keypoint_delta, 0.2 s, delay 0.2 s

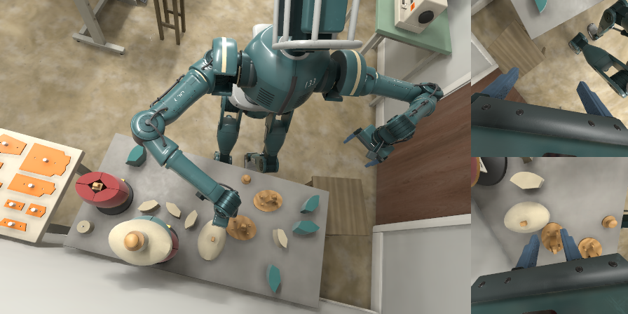R 81 902 117, 0 100 0, 24 0 97, 39. L 583 791 338, 0 100 0, -61 0 79, 106. Base. Camera 1835, 14 93 34, 99 -15 0

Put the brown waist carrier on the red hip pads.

R587527472495500488508501512 L500500500 B500500500
